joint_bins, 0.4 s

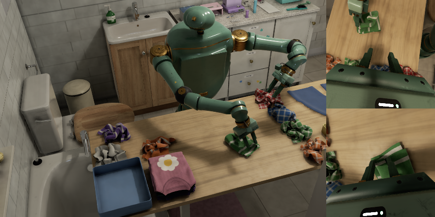R joints 85 -4 -71 50 87 -84 67, 655 71 40, 26 29 -92, 16 -95 -25, 34. L joints 86 66 -58 106 142 -98 -21, 496 249 200, 7 -57 -82, -100 0 -8, 45. Torso joints 236. Base. Camera 1736 -585 1243, -77 16 -62, 26 96 -7

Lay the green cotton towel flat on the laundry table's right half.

127 126 128 124 126 131 125 78 128 128 128 128 128 128 128 104 128 128 128 128
